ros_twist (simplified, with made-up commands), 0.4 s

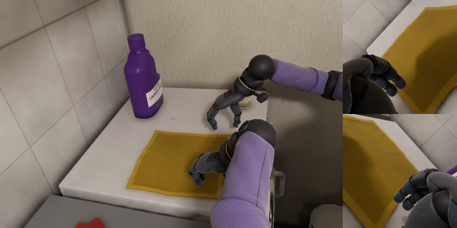R 544 -334 49, 4 1 -100, 97 23 4, 47, tips 17 9 106, 26 71 107, 7 71 107. L 535 -87 52, 4 0 -100, -99 15 -4, 47, tips 17 -9 106, 26 -72 107, 7 -72 107. Camera 413 397 580, 32 -78 -54, -94 -30 -13

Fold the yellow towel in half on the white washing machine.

right_twist: {linear: {x: 0.032, y: 0.029, z: -0.047}, angular: {x: 0.01, y: 0.00, z: 0.00}}
right_gripper: {position: 0.047}
right_thumb: {thumb_x: 0.000, thumb_y: 0.000, thumb_z: 0.000}
right_index: {index_x: 0.000, index_y: 0.000, index_z: 0.000}
right_middle: {middle_x: 0.000, middle_y: 0.000, middle_z: 0.000}
left_twist: {linear: {x: 0.031, y: -0.031, z: -0.050}, angular: {x: -0.02, y: 0.00, z: 0.00}}
left_gripper: {position: 0.047}
left_thumb: {thumb_x: 0.000, thumb_y: 0.000, thumb_z: 0.000}
left_index: {index_x: 0.000, index_y: 0.000, index_z: 0.000}
left_middle: {middle_x: 0.000, middle_y: 0.000, middle_z: 0.000}
